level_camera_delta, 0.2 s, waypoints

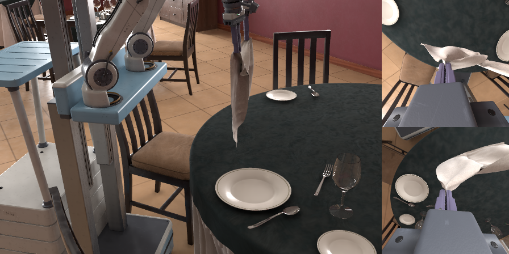R 155 422 1508, 11 99 1, 63 -7 78, 2. L 216 439 1750, 5 100 -8, 3 -9 -100, 2. Camera 839, -2 44 90, 100 4 0

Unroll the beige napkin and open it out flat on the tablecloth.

R504467474497479493502 L513469508505514492501
